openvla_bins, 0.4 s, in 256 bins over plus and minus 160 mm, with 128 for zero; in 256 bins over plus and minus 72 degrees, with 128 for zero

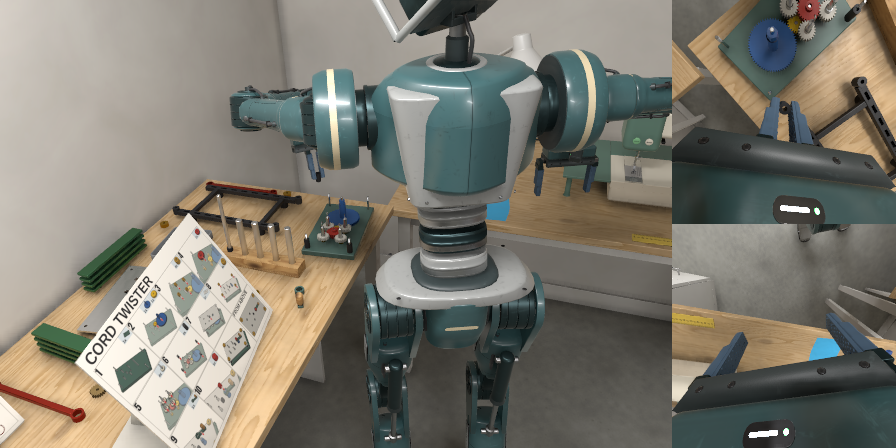R 559 -88 1369, 7 83 55, -100 8 2, 110. L -52 -142 1579, 18 95 24, -94 24 -24, 14. Base. Camera 869, -7 -83 -55

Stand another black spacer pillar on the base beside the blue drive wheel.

128 128 128 128 128 128 255 182 132 127 126 129 127 27 128 128 128
